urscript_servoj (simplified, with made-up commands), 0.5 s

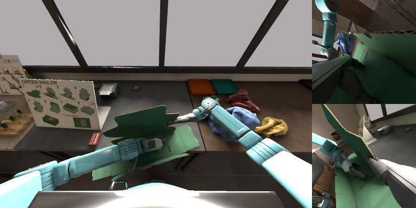R joints 37 30 -43 72 103 -88 -10, 353 -118 935, -83 34 -44, 48 84 -25, 31, tips 55 102 78, 27 143 95, 3 153 103. L joints 25 30 -70 117 10 -53 -9, 337 11 866, 43 5 -90, -18 98 -3, 96, tips 16 11 122, 22 -104 124, 4 -106 125. Torso joints 399. Base. Head 0 49. Camera 117 0 1453, 66 0 -75, 0 -100 0
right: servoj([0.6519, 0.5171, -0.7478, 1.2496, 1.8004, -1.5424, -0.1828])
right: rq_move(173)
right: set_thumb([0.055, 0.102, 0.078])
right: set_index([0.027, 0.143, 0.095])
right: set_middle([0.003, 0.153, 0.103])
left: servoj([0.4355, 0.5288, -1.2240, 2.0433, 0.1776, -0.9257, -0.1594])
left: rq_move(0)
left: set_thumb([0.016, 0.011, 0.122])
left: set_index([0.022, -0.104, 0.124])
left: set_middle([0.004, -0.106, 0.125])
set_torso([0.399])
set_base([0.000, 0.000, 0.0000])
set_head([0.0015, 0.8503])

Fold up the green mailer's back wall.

right: servoj([0.7198, 0.4648, -0.7606, 1.1082, 1.8425, -1.6180, -0.0239])
right: rq_move(189)
right: set_thumb([0.053, 0.103, 0.079])
right: set_index([0.029, 0.139, 0.100])
right: set_middle([0.003, 0.148, 0.108])
left: servoj([0.4358, 0.5254, -1.2309, 2.0108, 0.1734, -0.9280, -0.1664])
left: rq_move(25)
left: set_thumb([0.019, 0.008, 0.122])
left: set_index([0.024, -0.089, 0.127])
set_base([0.000, 0.000, 0.0002])
set_head([0.0043, 0.8491])
